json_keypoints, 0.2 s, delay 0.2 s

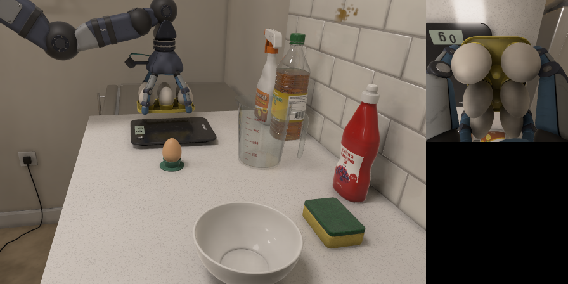R 515 63 973, 0 0 -100, 71 71 0, 150, tips 0 -85 146, 83 0 147, 1 82 148, -84 -1 147. Base. Camera 428 -905 1281, 21 89 -41, 98 -22 4
{"arm": {"points": [515.3, 63.1, 1092.6, 455.3, 3.1, 972.4, 575.5, 123.5, 972.7], "thumb": [0.0, -85.1, 145.8], "index": [83.1, -0.1, 147.4], "middle": [1.5, 82.4, 147.5], "ring": [-84.0, -1.5, 146.9]}, "base": [0.0, 0.0, 0.000]}

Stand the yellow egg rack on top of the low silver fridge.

{"arm": {"points": [515.6, 64.1, 1093.9, 460.4, 8.9, 973.7, 571.0, 119.7, 974.0], "thumb": [0.0, -78.5, 147.9], "index": [67.6, -1.6, 151.4], "middle": [-2.5, 66.4, 151.5], "ring": [-66.9, 2.6, 151.6]}, "base": [0.0, 110.1, 0.000]}
